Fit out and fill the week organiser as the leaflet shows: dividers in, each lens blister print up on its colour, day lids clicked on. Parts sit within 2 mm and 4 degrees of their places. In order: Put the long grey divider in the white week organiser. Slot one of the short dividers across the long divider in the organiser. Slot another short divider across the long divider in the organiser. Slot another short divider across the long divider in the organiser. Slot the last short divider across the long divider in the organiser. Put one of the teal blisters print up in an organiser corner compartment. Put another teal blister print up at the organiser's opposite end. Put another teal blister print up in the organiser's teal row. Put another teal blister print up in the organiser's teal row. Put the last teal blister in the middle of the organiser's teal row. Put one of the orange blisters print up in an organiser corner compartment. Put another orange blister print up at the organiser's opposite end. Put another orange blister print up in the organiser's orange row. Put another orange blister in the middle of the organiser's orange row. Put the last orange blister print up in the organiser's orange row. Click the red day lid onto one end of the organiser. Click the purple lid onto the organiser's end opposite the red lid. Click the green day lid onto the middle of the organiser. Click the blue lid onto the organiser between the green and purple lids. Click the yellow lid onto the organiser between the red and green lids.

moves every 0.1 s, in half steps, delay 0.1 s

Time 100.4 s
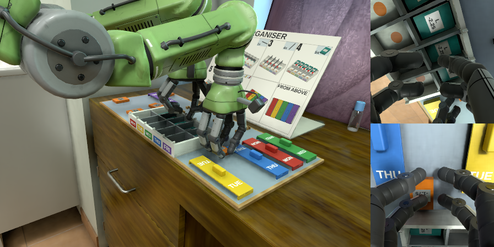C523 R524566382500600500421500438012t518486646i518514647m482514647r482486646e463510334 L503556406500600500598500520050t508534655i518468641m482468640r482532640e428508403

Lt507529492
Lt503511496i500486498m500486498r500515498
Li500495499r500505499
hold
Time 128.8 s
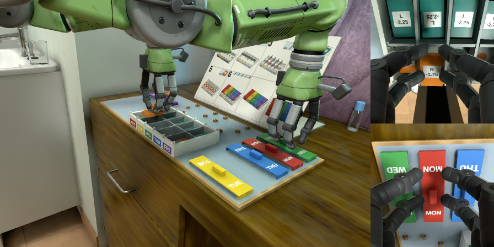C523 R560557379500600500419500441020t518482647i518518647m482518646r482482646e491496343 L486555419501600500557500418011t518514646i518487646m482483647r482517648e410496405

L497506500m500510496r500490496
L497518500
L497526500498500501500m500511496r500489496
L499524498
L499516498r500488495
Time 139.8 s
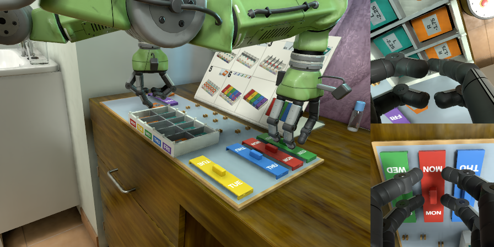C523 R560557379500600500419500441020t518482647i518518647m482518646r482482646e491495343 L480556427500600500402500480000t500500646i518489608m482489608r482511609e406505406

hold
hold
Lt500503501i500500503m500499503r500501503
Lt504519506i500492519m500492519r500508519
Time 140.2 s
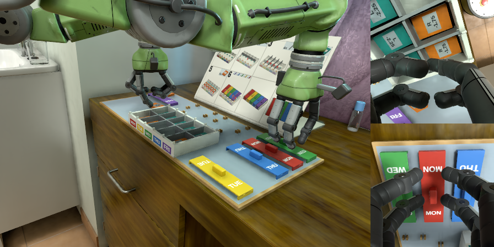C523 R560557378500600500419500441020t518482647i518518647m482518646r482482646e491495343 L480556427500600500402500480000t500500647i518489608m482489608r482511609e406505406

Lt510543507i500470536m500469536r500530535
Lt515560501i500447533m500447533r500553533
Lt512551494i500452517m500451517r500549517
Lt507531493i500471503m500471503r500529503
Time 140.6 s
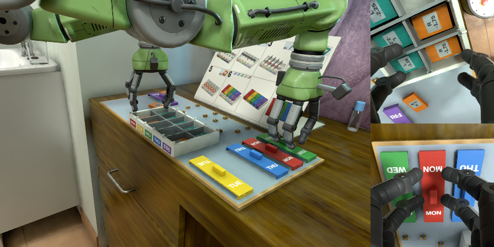C523 R560557379500600500419500441020t518482647i518518647m482518646r482482646e491495343 L480556427500600500402500480089t513554653i518448648m482448648r482552648e406505406

Lt504513495i500486498m500486498r500514498
Lt502504498
hold
L500500516500490500500t500495500i500505500m500505500r500495500
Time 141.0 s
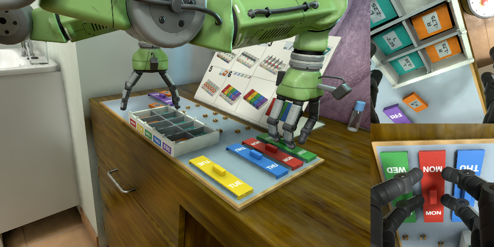C523 R560557379500600500419500441020t518482647i518518647m482518646r482482646e491495343 L480556427500600500402500480126t518574646i518427647m482427646r482573647e406505406

L506498547500472500500t500489500i500511500m500512500r500489500
L512498582500450500500t500487500i500512500m500512500r500489500
L516498610500434500500t500490500i500511500m500511500r500490500
L515502616500428500500t500494500i500511500m500511500r500489500
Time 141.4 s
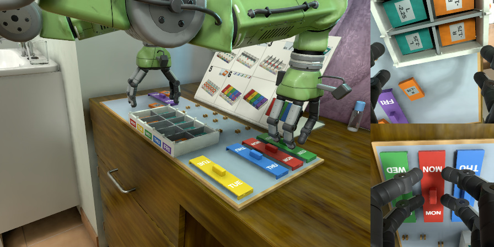C523 R560557378500600500419500441020t518482647i518518647m482518646r482482646e491495343 L482556438500600500410500457106t518561647i518439647m482439647r482562647e410504409

L515508603502436499500t500496500i500511500m500512500r500489500
L509510572503454500500t500495500i500511500m500511500r500490500
L502506536503476500500t500493500i500511500m500512500r500489500
Lt500492500i500511500m500512500r500489500
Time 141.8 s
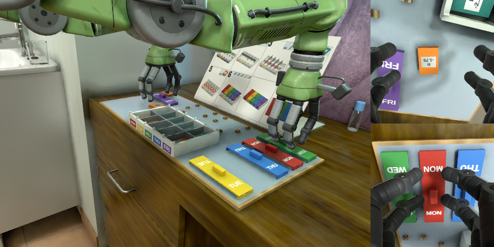C523 R560557379500600500419500441020t518482647i518518647m482518646r482482646e491495343 L485558457499600499433499425085t518554647i518452647m482453647r482549647e418500418

Lt500491500i500511500m500512500r500489500
Lt500491500i500512500m500512500r500488500
Lt500491500i500512500m500512500r500488500
Lt500491500i500512500m500512500r500488500
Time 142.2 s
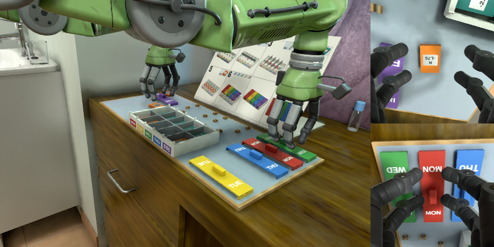C523 R560557378500600500419500441020t518482647i518518647m482518646r482482646e491495343 L485558457499600500434500425060t518543647i518466647m482468647r482535647e419500418

Lt500488500i500506500m500506500r500489500
Lt500488500i500506500m500505500r500494500
Lt500488500r500496500
Lt500497499i500508498m500507498r500493498
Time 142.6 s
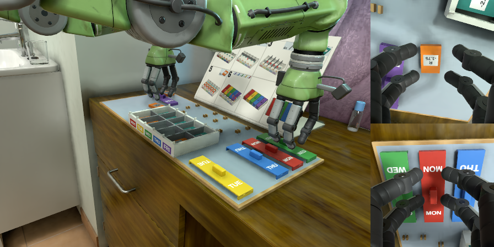C523 R560557379500600500419500441020t518482647i518518647m482518646r482482646e491495343 L485558457499600500434500425036t518528647i518476647m482477647r482524647e419501418

L499500498t500495498i500512497m500511497r500488497
L500514500t500499500i500501500m500499500r500500499
L501530504500500497500t500496500i500502500m500501500r500498500
L501528504t500499501i500494502m500494502r500506502
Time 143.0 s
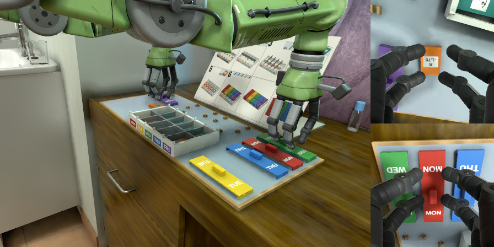C523 R560557379500600500419500441020t518482647i518518647m482518646r482482646e491495343 L485560457499600500434500425024t518523646i518483646m482482645r482517645e419501418

Li500495501m500496501r500504501
hold
Li500498500r500502500
hold
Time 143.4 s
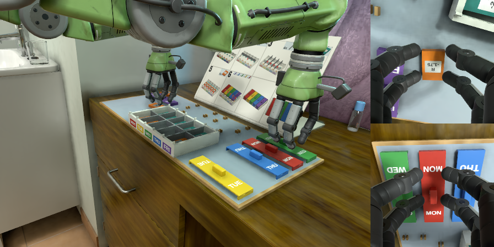C523 R560557379500600500419500441020t518482647i518518647m482518646r482482646e491495343 L485563458500600500434500425028t518522647i518478647m482478647r482521646e419502418

hold
L499500498
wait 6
L497500500
L497508500
L497518500
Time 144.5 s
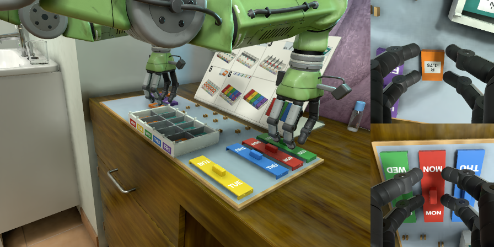C523 R560557379500600500419500441020t518482647i518518647m482518646r482482646e491495343 L485563457501600500434500425028t518522647i518478647m482478647r482522647e418502418

L499520498
L499514498
L499506498
hold
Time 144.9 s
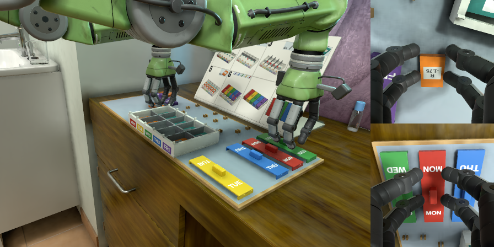C523 R560557379500600500419500441020t518482647i518518647m482518646r482482646e491495343 L485567457500600500434500425028t518522647i518478647m482478647r482522647e418504418

hold
Lt500495500i500505500m500504500r500496500
Lm500505500r500495500
Lt500495500i500505500m500505500r500495500
L497500500t500496500i500505500m500505500r500500499
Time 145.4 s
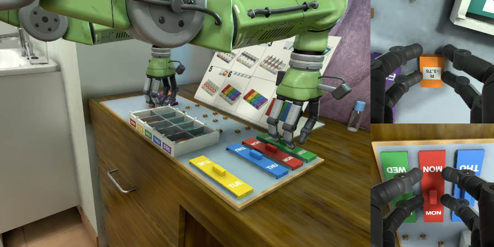C523 R560557379500600500419500441020t518482647i518518647m482518646r482482646e491495343 L485566457500600500434500425020t518518647i518482647m482481647r482519647e418504418

Lt500496499i500506498m500506498r500494498
Lt500493497i500511496m500512496r500488496
Lt500490495i500515493m500517493r500482494
Lt500491497i500512495
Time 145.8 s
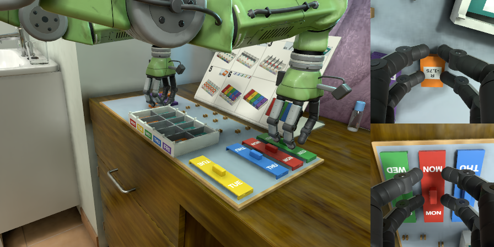C523 R560557379500600500419500441020t518482647i518518647m482518646r482482646e491495343 L485566457501600500434501425003t518511645i518491644m482483646r482518646e418504418

L497498500t500496498i500506497
L497492500t500502501i500498502m500510497r500489497
L499476496500494500500t500507503i500490504m500503500r500496500
L499452490500478500500t500506503i500491504
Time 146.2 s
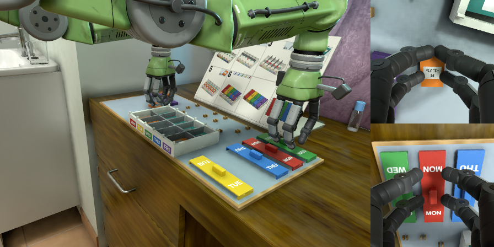C523 R560557379500600500419500441020t518482647i518518647m482518646r482482646e491495343 L485565457500600500435500424000t518509644i518494643m482483647r482517647e418504418

L502438469500458500500m500504500r500495500
L509442431500434500500m500505499r500495499
L515458398498418501500
L518478379498410501500m500506498r500494498
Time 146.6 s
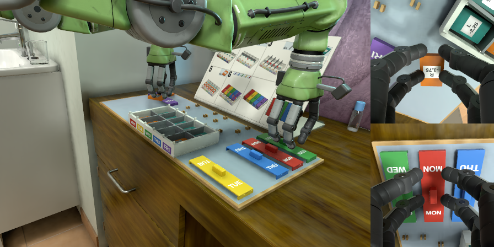C523 R560557379500600500419500441020t518482647i518518647m482518646r482482646e491495343 L487554445501600501472501404012t518514647i518486646m482483648r482517648e417497413

L517492375498408501500
L518502374499408498500m500507497r500493497
L517506382499414498500
L513512402497426500500m500508497
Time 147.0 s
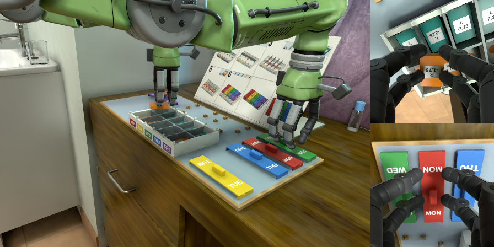C523 R560557378500600500419500441020t518482647i518518647m482518646r482482646e491495343 L491553423501600501528501404012t518514647i518486646m482483648r482517648e415494407

L508514430497446500500r500492497
L503510466497472500500m500509497
Lr500491496
Lm500510496
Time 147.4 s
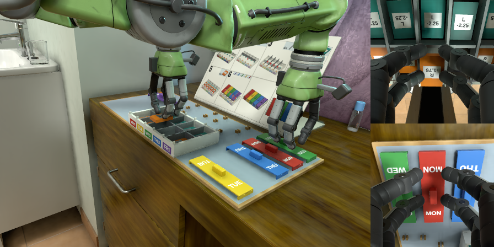C523 R560557378500600500419500441020t518482647i518518647m482518646r482482646e491495343 L493555411500600500557500418012t518514647i518486646m482483648r482517647e416492404

L497498500500500500500r500490496
Lm500511496
Lr500489496
Lm500512496r500488496
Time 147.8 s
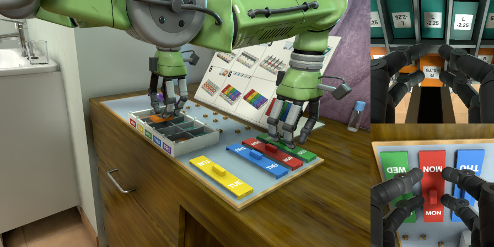C523 R560557379500600500419500441020t518482647i518518647m482518646r482482646e491495343 L493555411500600500557500418012t518514647i518486646m482483647r482517647e416492403

L497506500m500512495
L497518500m500513495r500487495
Re501498502 L497526497e502520499
L497524497m500514495r500486495
L499516498
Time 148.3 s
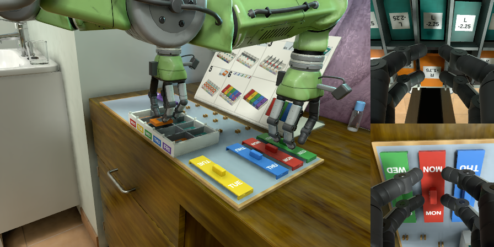C523 R560557379500600500419500441020t518482647i518518647m482518646r482482646e491495343 L492558411500600500557500418012t518514647i518486646m482483647r482517647e416494403

Lm500515494r500485494
hold
Lm500516494r500484494
hold
L496498501m500517493r500483494
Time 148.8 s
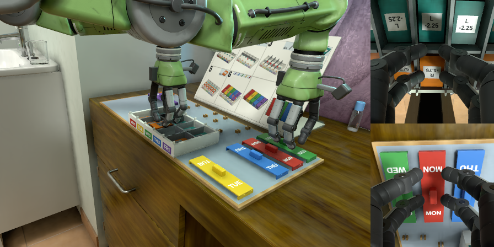C523 R560557378500600500419500441020t518482647i518518647m482518646r482482646e491495343 L493561410500600500557500418012t518514647i518486646m482483647r482517647e416495403

L496498501502502499500
Lr500482493
L497498500m500518493
Lm500518492r500481492
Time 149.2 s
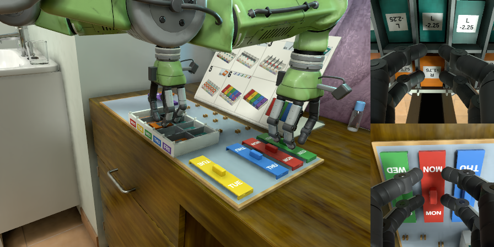C523 R560557378500600500419500441020t518482647i518518647m482518646r482482646e491495343 L492560411500600501556500417012t518514647i518486646m482483647r482517648e415495403

Lm500519492
Lr500480492
Lm500520491
L497498500497498500500r500479491
Lm500521491
hold
Lr500478490
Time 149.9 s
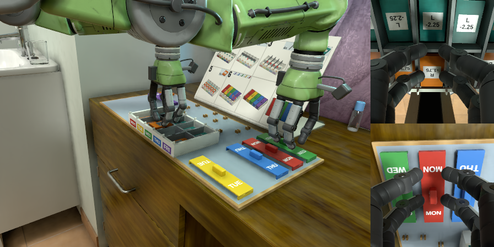C523 R560557379500600500419500441020t518482647i518518647m482518646r482482646e491495343 L492560411500600499557499418012t518514647i518486646m482483647r482517648e415495403

Lm500522490
Lr500477489
Lt500505500i500494500m500517491r500482490
Lt500511500i500489500m500511492r500489491
Lt500513500i500486500m500506493r500495493
Lm500504494r500497494
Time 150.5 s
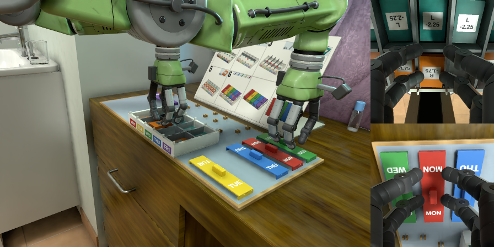C523 R560557379500600500419500441020t518482647i518518647m482518646r482482646e491495343 L492560411500600499557499418027t518522647i518479647m482482645r482517645e415495403

Lm500502496r500498497
Lm500500498r500500499
Lt500501500m500499500r500501500
Lm500497502r500503502
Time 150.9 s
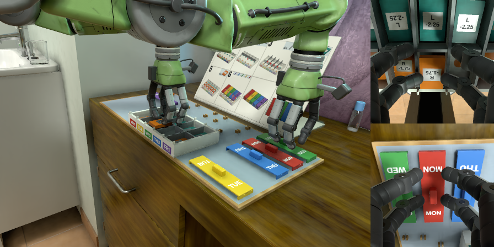C523 R560557379500600500419500441020t518482647i518518647m482518646r482482646e491495343 L492560411500600499557499418041t518528647i518471647m482481642r482519642e415495403

Lm500493504r500507504
Lm500491504r500509504
hold
Lm500496501r500504501
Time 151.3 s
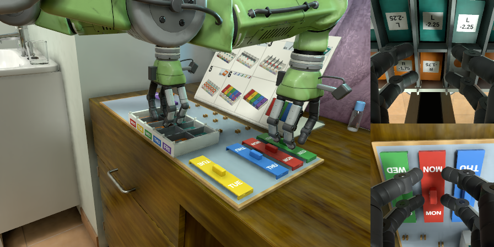C523 R560557379500600500419500441020t518482647i518518647m482518646r482482646e491495343 L492560411500600499557499418042t518529647i518471647m482474646r482526646e415495403

hold
L499496498500508500500
L499486498500528500500
L497482500500552500500
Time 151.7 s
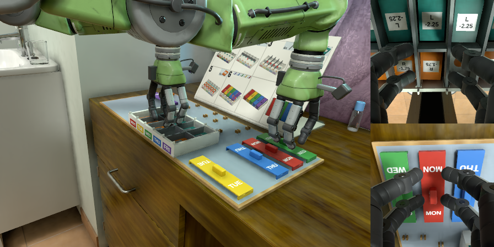C523 R560557379500600500419500441020t518482647i518518647m482518646r482482646e491495343 L492559410500600499550500413042t518529647i518471647m482471646r482528647e415495403

L497484500500578500500
L497490500500594500500
L498492501499602498500
L498492501499602498500
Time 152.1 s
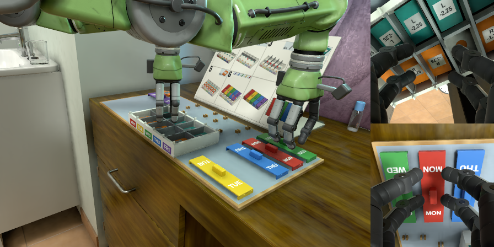C523 R560557378500600500419500441020t518482647i518518647m482518646r482482646e491495343 L492557410500600500499500400042t518529647i518471647m482471646r482528647e415496403

L497492500500602500500
L497492497500602500500
L496492498500602500500
L497492500502602499500
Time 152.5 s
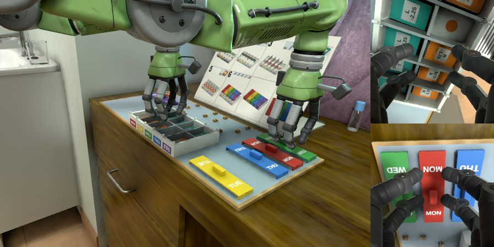C523 R560557379500600500419500441020t518482647i518518647m482518646r482482646e491495343 L492556410500600499433499426042t518529647i518471647m482471646r482528647e415497403

L496492498500602500500
L496492498500602500500
L496494498500602500500
L496494498500602500500
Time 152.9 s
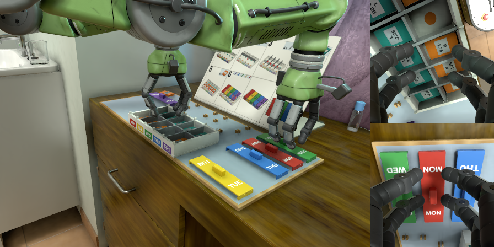C523 R560557378500600500419500441020t518482647i518518647m482518646r482482646e491495343 L492554410500600500401500489042t518529647i518471647m482471646r482528647e415500403

L495494497500602500500
L493494498500602500500
L492496497500602500500
L493496495499602498500
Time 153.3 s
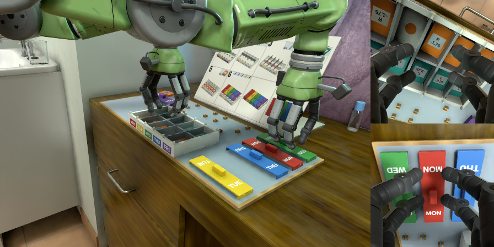C523 R560557378500600500419500441020t518482647i518518647m482518646r482482646e491495343 L491553410500600500418500558042t518529647i518471647m482471646r482528647e415502403

L493498495500602500500
L492500497500602500500
L492500497500602500500
L490502495500602500500
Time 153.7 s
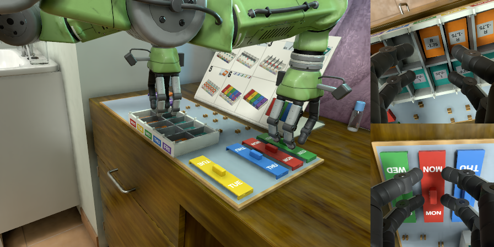C523 R560557378500600500419500441020t518482647i518518647m482518646r482482646e491495343 L490553409500600499486501599042t518529647i518471647m482471646r482528647e414506403

L493502495500602500500
L495504497500602500500
L495504497500602500500
L495506497500602500500
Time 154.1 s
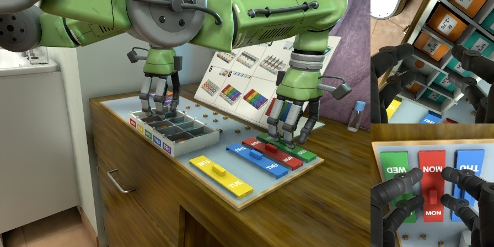C523 R560557378500600500419500441020t518482647i518518647m482518646r482482646e491495343 L489554408500600499547501588042t518529647i518471647m482471646r482528647e414508403

L496506498500602500500
L497506500500594500500
L497504500500580500500
L499502498500556497500
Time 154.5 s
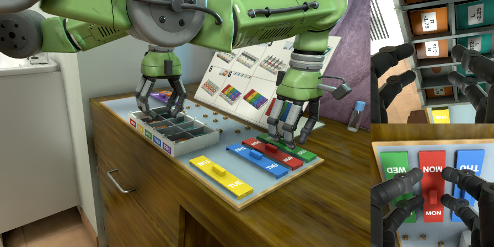C523 R560557379500600500419500441020t518482647i518518647m482518646r482482646e491495343 L488555408499600500595501532042t518529647i518471647m482471646r482529647e414512403

L497500500499528498500
L497498500500508500500
hold
Le506526500
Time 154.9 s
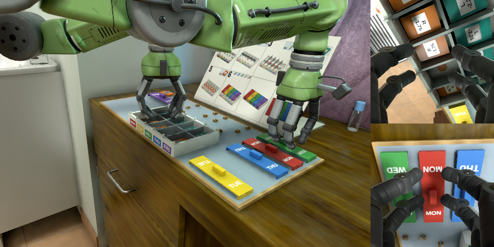C523 R560557379500600500419500441020t518482647i518518647m482518646r482482646e491495343 L488556408500600500598500520042t518529647i518471647m482471646r482528647e414512403

Le506526500
hold
hold
Lt500497501i500501501m500500501r500500501
Lt500481503i500503504m500504504r500495503
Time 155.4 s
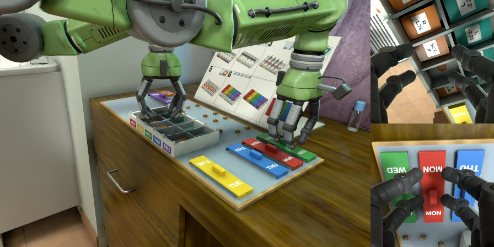C523 R560557379500600500419500441020t518482647i518518647m482518646r482482646e491495343 L488556408500600500598500520041t518528647i518471647m482471647r482529647e414513403

Lt500460499i500512507m500511507r500491507
Lt500445489i500518507m500517507r500484507
Lt500453483r500484505
Lr500489502
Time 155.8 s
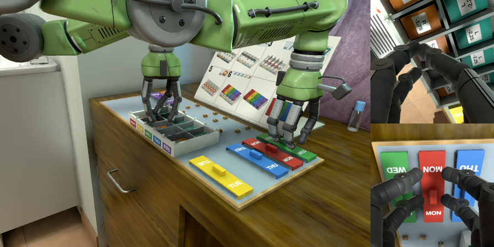C523 R560557378500600500419500441020t518482647i518518647m482518646r482482646e491495343 L488556408500600500598500520000t518485647i518476656m482481655r482519655e414513403

Li500517498r500495500
Lt500486490i500511499m500505500r500495499
Lt497493494i500520493m500507493r500488491
Lt489505498i500522477m500507479r500494477
